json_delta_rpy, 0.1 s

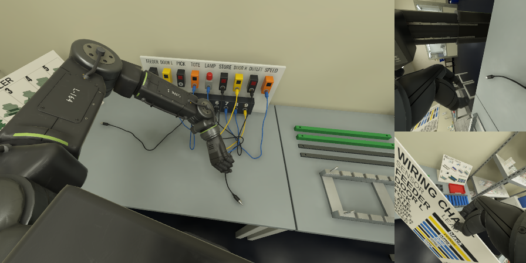R 288 -726 1404, -16 11 -98, 83 -52 -19, 0, tips 12 33 104, 17 43 105, 3 43 104, -11 40 102, -23 41 91. L 388 8 1001, 11 -74 -67, 99 15 -1, 14, tips 12 -21 104, 13 -58 105, 5 -36 62, -9 -34 55, -18 -33 50. Base. Head 20 54. Camera 121 23 1534, 55 20 -81, 35 -94 0

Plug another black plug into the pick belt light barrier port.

{"right": {"position": {"x": 0.2, "y": -0.3, "z": -0.3}}, "left": {"position": {"x": -9.0, "y": -8.5, "z": -19.1}, "rotation": {"roll": 0.0, "pitch": 0.3, "yaw": -3.7}}}
